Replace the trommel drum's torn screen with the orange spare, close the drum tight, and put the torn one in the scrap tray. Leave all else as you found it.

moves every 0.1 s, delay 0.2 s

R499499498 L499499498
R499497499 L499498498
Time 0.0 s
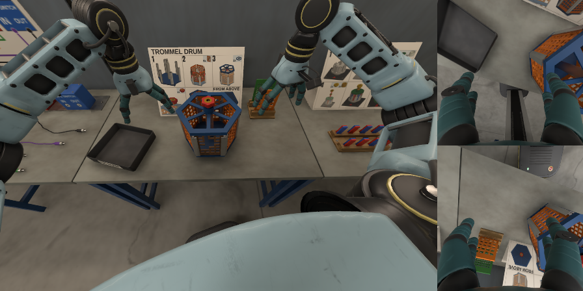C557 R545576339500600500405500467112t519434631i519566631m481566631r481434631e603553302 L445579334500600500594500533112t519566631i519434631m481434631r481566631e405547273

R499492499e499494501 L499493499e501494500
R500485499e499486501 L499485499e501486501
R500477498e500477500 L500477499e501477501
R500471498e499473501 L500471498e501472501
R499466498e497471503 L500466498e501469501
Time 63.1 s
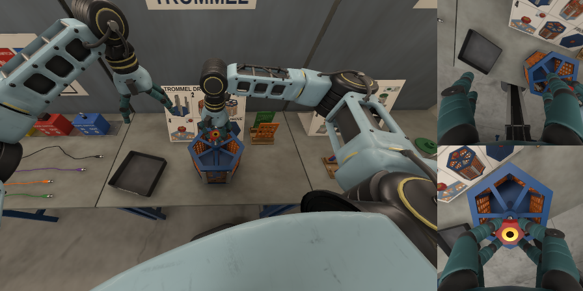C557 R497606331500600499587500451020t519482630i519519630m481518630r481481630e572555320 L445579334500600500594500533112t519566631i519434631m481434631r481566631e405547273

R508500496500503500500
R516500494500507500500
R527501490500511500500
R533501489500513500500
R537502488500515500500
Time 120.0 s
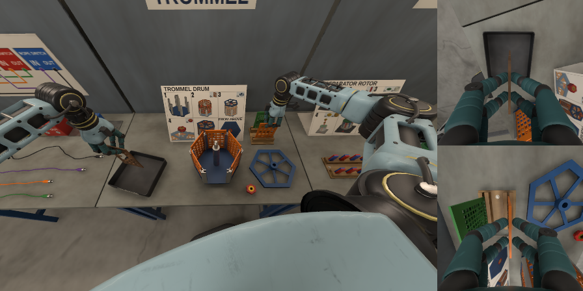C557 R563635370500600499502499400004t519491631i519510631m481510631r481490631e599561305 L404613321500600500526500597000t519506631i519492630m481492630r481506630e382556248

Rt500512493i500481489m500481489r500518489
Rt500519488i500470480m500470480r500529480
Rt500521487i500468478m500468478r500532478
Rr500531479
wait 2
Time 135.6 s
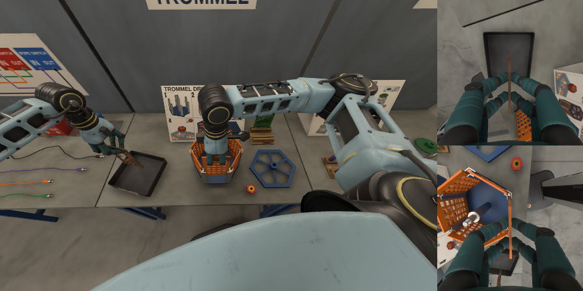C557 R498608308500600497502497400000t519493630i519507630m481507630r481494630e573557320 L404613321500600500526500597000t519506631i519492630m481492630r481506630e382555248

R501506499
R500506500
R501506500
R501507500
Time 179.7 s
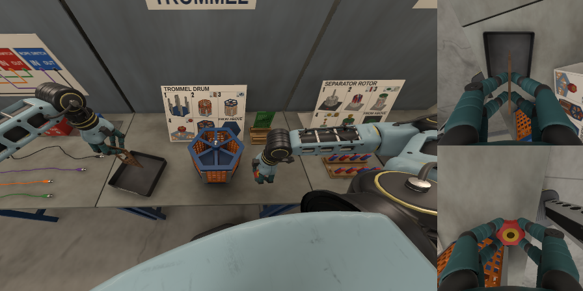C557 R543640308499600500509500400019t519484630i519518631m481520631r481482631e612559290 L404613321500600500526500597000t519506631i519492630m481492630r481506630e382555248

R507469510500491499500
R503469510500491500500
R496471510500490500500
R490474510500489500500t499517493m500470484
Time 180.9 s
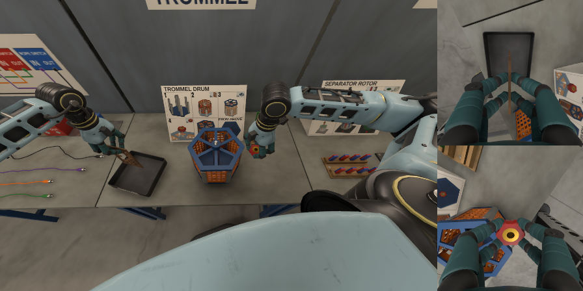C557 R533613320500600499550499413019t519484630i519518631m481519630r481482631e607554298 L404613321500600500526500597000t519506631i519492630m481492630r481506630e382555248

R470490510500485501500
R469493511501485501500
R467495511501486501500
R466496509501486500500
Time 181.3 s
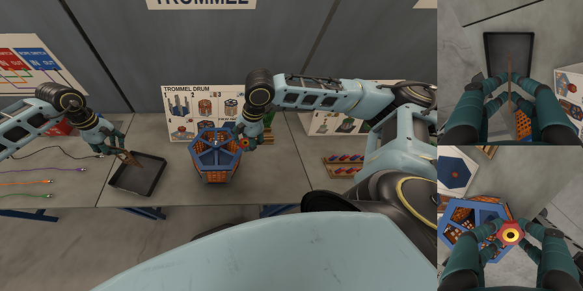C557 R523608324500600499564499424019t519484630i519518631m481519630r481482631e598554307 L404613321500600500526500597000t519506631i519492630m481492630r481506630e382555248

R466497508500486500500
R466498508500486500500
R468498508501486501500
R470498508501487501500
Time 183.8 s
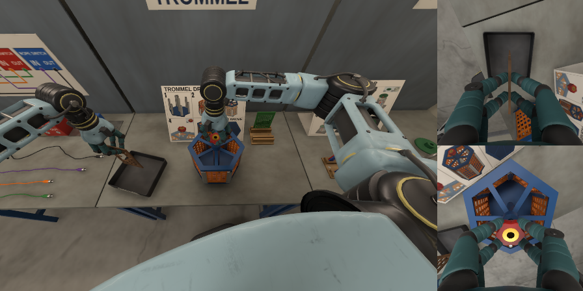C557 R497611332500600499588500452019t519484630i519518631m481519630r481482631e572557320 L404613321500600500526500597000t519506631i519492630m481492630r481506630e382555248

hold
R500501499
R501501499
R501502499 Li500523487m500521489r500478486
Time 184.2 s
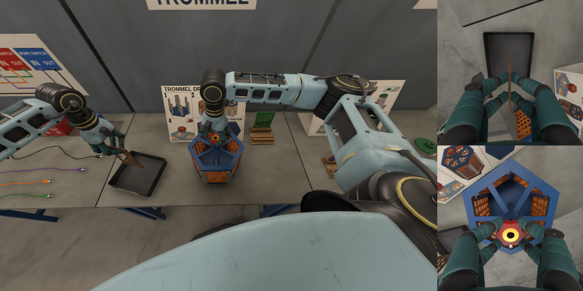C557 R497612332500600499588500452019t519484630i519518631m481519630r481482631e572557320 L404613321500600500526500597000t519506631i519492630m481492630r481506630e382555248

hold
R501501499
R501501500t499516494i501469483m501469484r501529485
R501501499
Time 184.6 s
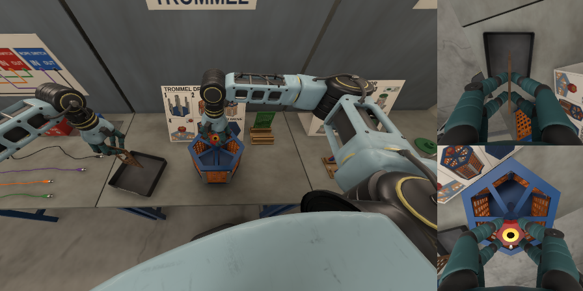C557 R497613332500600499588500452019t519484630i519518631m481519630r481482631e572557320 L404613321500600500526500597000t519506631i519492630m481492630r481506630e382555248

hold
R501501498
hold
R501501499
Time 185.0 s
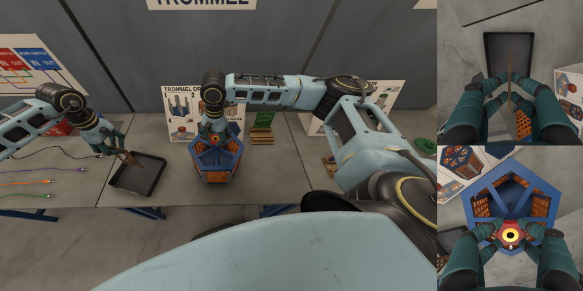C557 R497613332500600500588500452019t519483630i519518630m481519630r481482631e572558320 L404613321500600500526500597000t519506631i519492630m481492631r481506630e382555248

R500501499
R500501499
R500501499
R500502499
R500499499
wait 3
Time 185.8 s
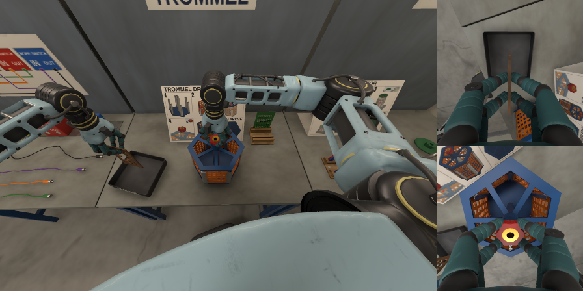C557 R497613332500600499588499452019t519483630i519518630m481519630r481482631e572558320 L404613321500600500526500597000t519506631i519492630m481492631r481506630e382555248

hold
hold
hold
R501500499
R501501499
hold
hold
hold
Lm500522488
hold
hold
R500501499
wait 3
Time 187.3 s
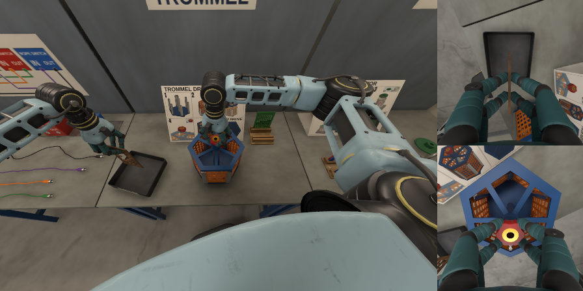C557 R497614332500600500588499452019t519483630i519518630m481519630r481482631e572558320 L404613321500600500526500597000t519506631i519492630m481492631r481506630e382555248

R500500499
Ri501470484
R500501499
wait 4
R501500499
R501501499
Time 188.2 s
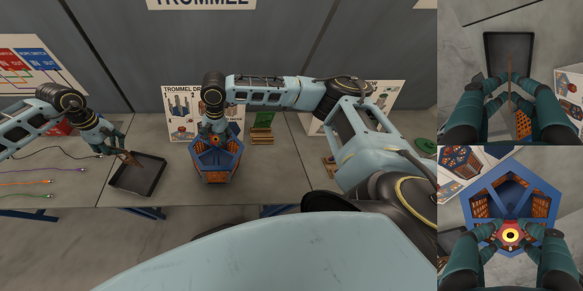C557 R497614332500600499588499452019t519483630i519518630m481519630r481482631e572558320 L404613321500600500526500597000t519506631i519492630m481492631r481506630e382555248

hold
R501502499
R501502499
R500502499
R500502499
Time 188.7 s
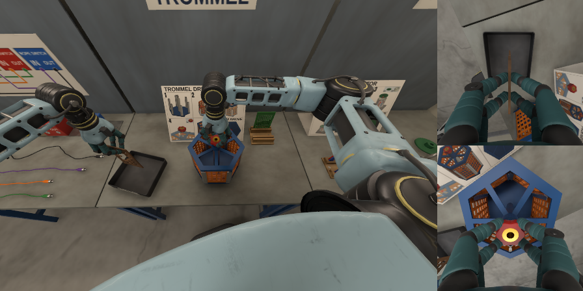C557 R497614332500600500588499452019t519483630i519518630m481519630r481482631e573558320 L404613321500600500526500597000t519506631i519492630m481492631r481506630e382555248

hold
hold
hold
R500501499
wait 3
R500501499500503500500
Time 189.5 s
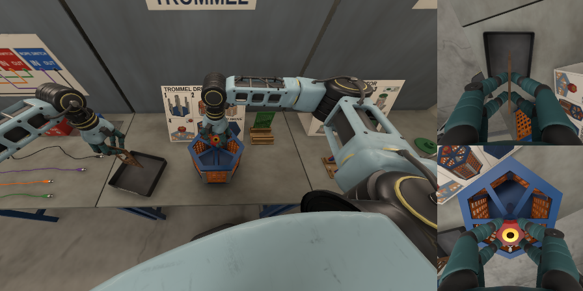C557 R497615332500600499588500452019t519483630i519518630m481519630r481482631e572559320 L404613321500600500526500597000t519506631i519492630m481492631r481506630e382555248

R500501499500510500500
R500501499500521500500
R500501499500533500500
R500501499500542500500
R500501498500546500500
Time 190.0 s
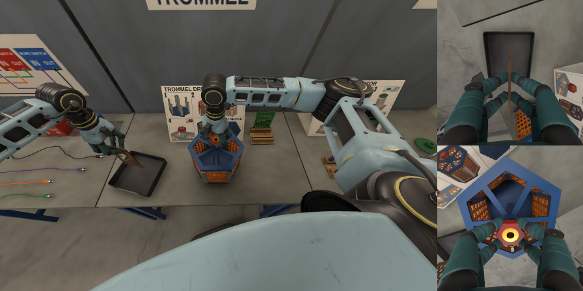C557 R497615332500600499582499443019t519483630i519518630m481519630r481482631e572559320 L404613321500600500526500597000t519506631i519492630m481492631r481506630e382555248

R500500498500548500500
R501500498500548499500
R500501498500549499500
R500501498500549499500
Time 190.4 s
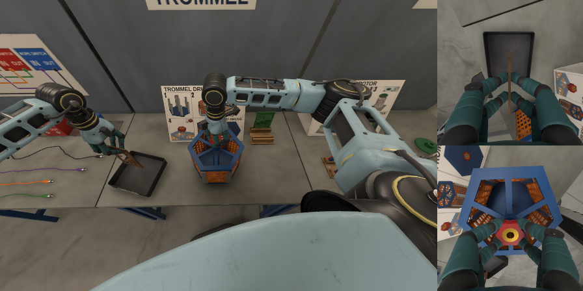C557 R497615332499600499543499410019t519483630i519518630m481519630r481482631e573560319 L404613321500600500526500597000t519506631i519492630m481492631r481506630e382555248

R500500498501548500500
R500500498500548500500 Lr500479488
R500501498500548500500
R500501498500548500500
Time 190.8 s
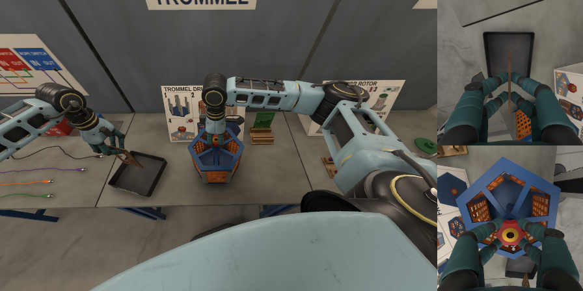C557 R497615331500600500485500401019t519483630i519518630m481519630r481482631e573562319 L404613321500600500526500597000t519506631i519492630m481492631r481506630e382555248

R500501498500548500500
R500500498500548500500
R500500498500548500500
R500501498500548500500
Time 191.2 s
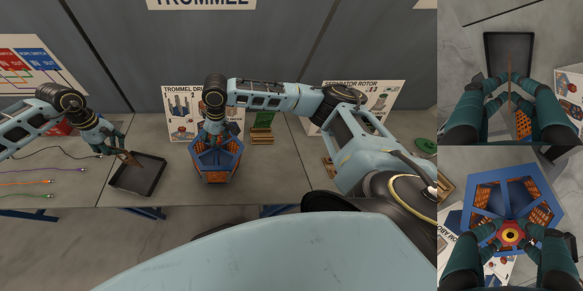C557 R497615331499600500433500426019t519483630i519518630m481519630r481481631e573563319 L404613321500600500526500597000t519506631i519492630m481492630r481506630e382555248

R500501498500548500500
R500501498499548500500
R500500498499548500500
R500500498500547500500
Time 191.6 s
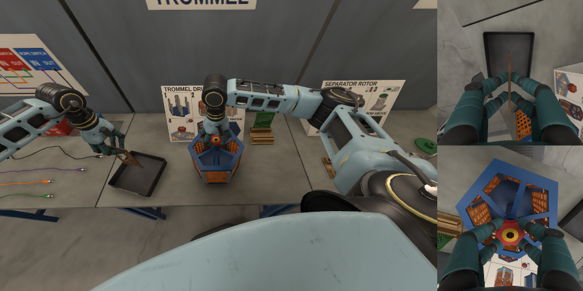C557 R497615331499600501403500475019t519483630i519518630m481519630r481482631e573565318 L404613321500600500526500597000t519506631i519492630m481492630r481506630e382555248

R500501498500547500500
R500501498500548500500
R500501498500548500500
R500500498500548500500
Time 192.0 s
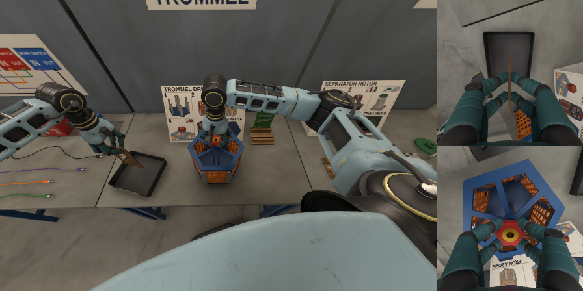C557 R497615331500600501405500532019t519483630i519518630m481519630r481482631e572567318 L404613321500600500526500597000t519506631i519492630m481492630r481506630e382555248

R500500498500548500500
R500501499500548500500
R500501499500547501500
R500501499500547501500
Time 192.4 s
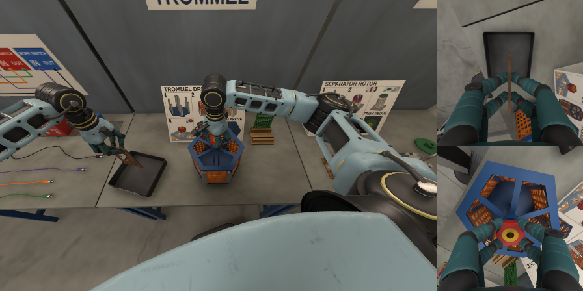C557 R497615332501600501439500579019t519483630i519518630m481519630r481482631e572569317 L404613321500600500526500597000t519506631i519492630m481492630r481506630e382555248

R500500499500548501500
R499500499500548500500
R499501499500548500500
R500501499500548500500i500471485m500470483
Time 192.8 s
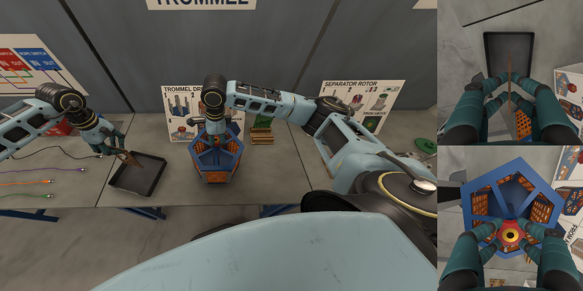C557 R497615332500600500492500600019t519483630i519518630m481519630r481482631e571572317 L404613321500600500526500597000t519506631i519492630m481492630r481506630e382555248

R500501499500548500500
R500500499500548500500
R500500499500544500500
R500501499500537500500
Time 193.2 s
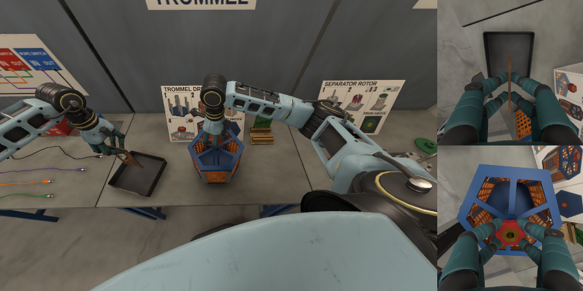C557 R497615332501600500548500588019t519483630i519518630m481519630r481482631e570574316 L404613321500600500526500597000t519506631i519492630m481492630r481506630e382555248

R500501499500527500500
R500500499501515500500
hold
hold
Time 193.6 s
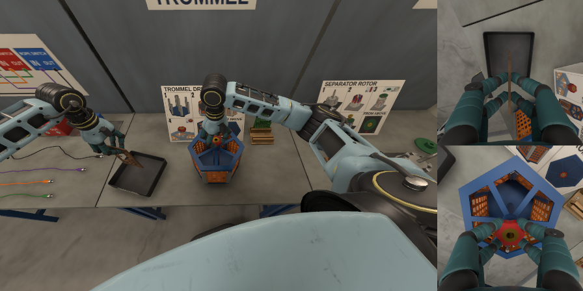C557 R497615332501600499581500559019t519483630i519518630m481519630r481482631e570577316 L404613321500600500526500597000t519506631i519492630m481492630r481506630e382555248

hold
Rt500515495i500475488m500474487r500526488
Rt500506498i500489496m500488496r500511496
Rt500499500i500501500m500501500r500499500
R500501499t500497500i500503500m500503500r500497500
Rt500495500i500504500m500504500r500495500
R500501499t500488500i500510500m500511500r500489500
Ri500512500m500512500r500490500
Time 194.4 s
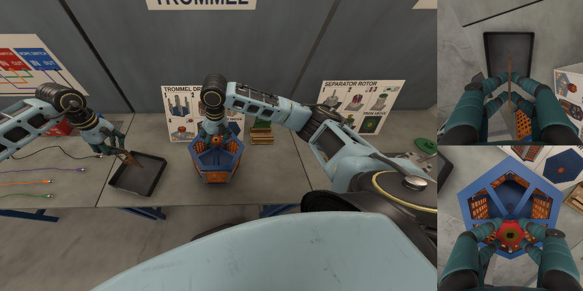C557 R497615332500600500586500552023t519481631i519520631m481521630r481480631e570577316 L404613321500600500526500597000t519506631i519492630m481492630r481506630e382555248

Ri500508500m500508500r500493500
Rm500502500 Lm500523487
Rm500499500
Rm500498501
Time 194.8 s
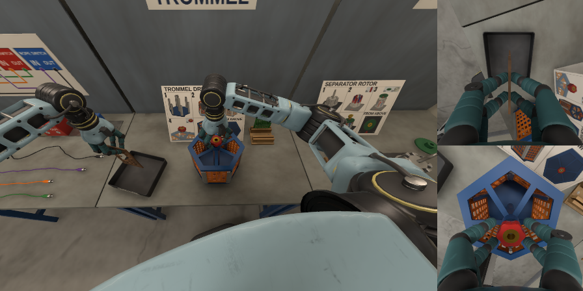C557 R497616332501600500586499552042t519471631i519529631m481531630r481471631e570577315 L405613321500600500526500597000t519506631i519492630m481492630r481506630e382555248

Rm500499501
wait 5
R501499499500492500500
R501499499500481500500
R501499499500465500500
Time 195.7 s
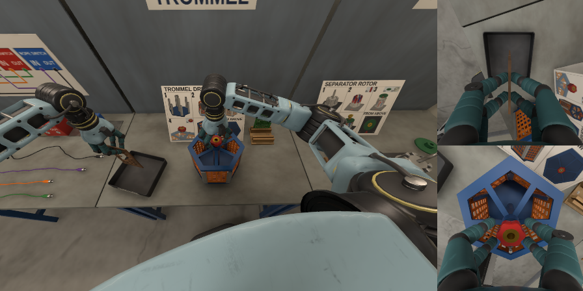C557 R497616332501600500585499552045t519469631i519531631m481531631r481469631e570577315 L404613321500600500526500597000t519506631i519492630m481492630r481506630e382555248

R501500499500452500500
R501500499500443500500
R501500499499439500500e502491503
R501499499499439500500
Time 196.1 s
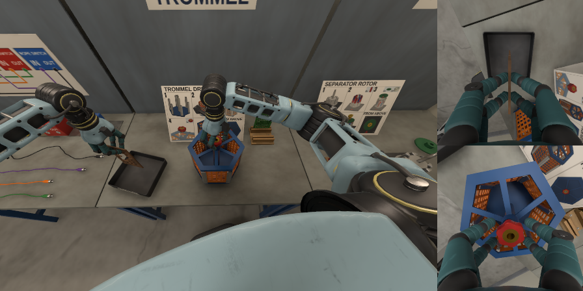C557 R497616332501600500555499583046t519469631i519531631m481531631r481469631e570576316 L404613321500600500526500597000t519506631i519492630m481492630r481506630e382555248

R501499499500439500500
R501499499500439500500
R501499499500438501500
R500499499499438500500
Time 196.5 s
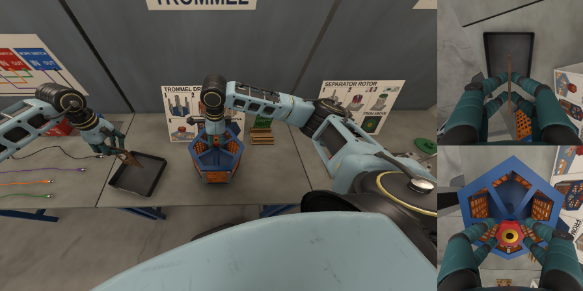C557 R497616332501600500484500599046t519469631i519531631m481531631r481469631e571573317 L404613321500600500526500597000t519506631i519492630m481492630r481506630e382555248

R500500499500439500500e500491503
R500499499500439500500
R501499499500439500500
R502499499500439500500
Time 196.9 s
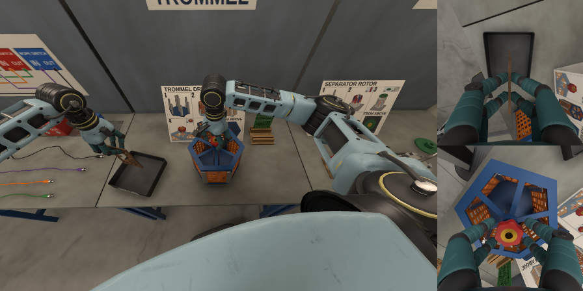C557 R496616332500600500421500561046t519469631i519531631m481531631r481469631e571571317 L404613321500600500526500597000t519506631i519492630m481492630r481506630e382555248

R502499499500439500500
R501499499500439500500
R500499499500438500500
R500500498500438500500
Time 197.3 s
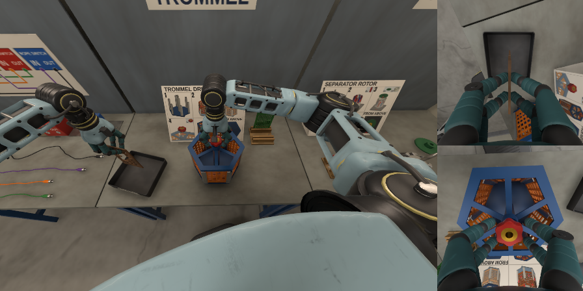C557 R496615332500600500400500492046t519469631i519531631m481531631r481469631e572568318 L404613321500600500526500597000t519506631i519492630m481492630r481506630e382555248

R501500498500439500500e500493502
R501500499500439500500
R502499500500439500500
R501499500500439500500
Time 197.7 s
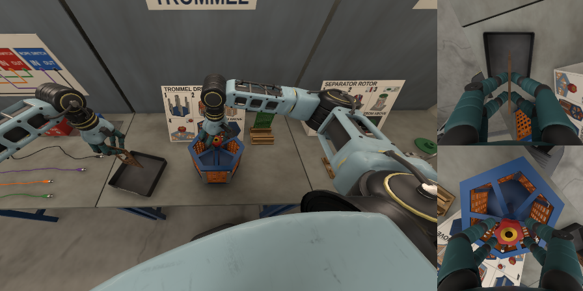C557 R496615331500600500433500426046t519469631i519531631m481531631r481469631e572566318 L404613321500600500526500597000t519506631i519492630m481492630r481506630e382555248

R502499499500439500500
R501499499501439500500
R501499498501438500500e501494501
R500499498500438500500
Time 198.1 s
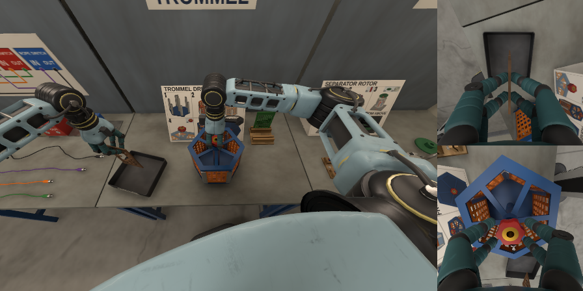C557 R497615331500600499501500400046t519469631i519531631m481531631r481469631e572565319 L404613321500600500526500597000t519506631i519492630m481492630r481506630e382555248

R501500499500439500500
R501500499500447500500
R501500499500458500500
R501499498500474500500
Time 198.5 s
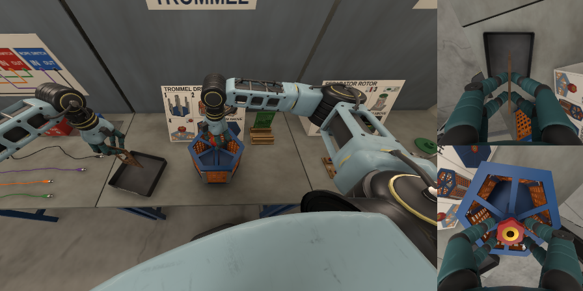C557 R497615331500600500568500427046t519469631i519531631m481531631r481469631e572563319 L404613321500600500526500597000t519506631i519492630m481492630r481506630e382555248

hold
hold
hold
Rt499503500i500497500m500496500r500503500
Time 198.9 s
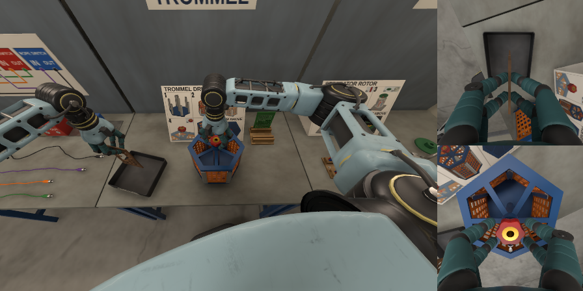C557 R497615331500600499587500451046t519469631i519531631m481531631r481469631e572562319 L404613321500600500526500597000t519506631i519492630m481492630r481506630e382555248

Rt499511500i500489500m500488500r500512500
Rt500511500m500488500
Rt500511500i500489500m500488500r500512500
Rt500504500i500490500m500494500r500505500
Rt500499500i500501500m500500499r500505500
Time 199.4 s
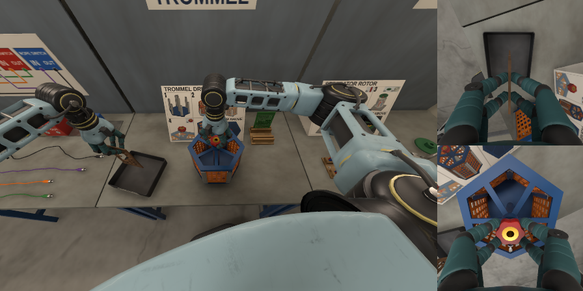C557 R497615331500600500587500451028t519479631i519522631m481521631r481479631e573562319 L404613321500600500526500597000t519506631i519492630m481492630r481506630e382555248

Rt500506498i500491497m500489496r500509497
Rt500515494i500480491m500477490r500521491
Rt500519492i500472487m500471486r500527486
Rt500514494i500478491m500477490r500521490
Rt500514495i500477491m500476490r500522490
